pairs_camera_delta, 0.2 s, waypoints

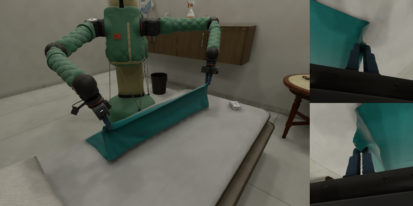R -201 103 754, 32 82 48, -52 -27 81, 6. L 385 -145 1249, -8 96 26, 75 23 -62, 10. Camera 614, -2 -90 -44

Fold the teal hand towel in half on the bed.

R: position x=-15 y=-4 z=+9 rotation rx=-1.1 ry=-3.0 rz=-2.8 grip=-6 | L: position x=-5 y=-4 z=+9 rotation rx=+0.2 ry=+0.1 rz=-0.1 grip=-4
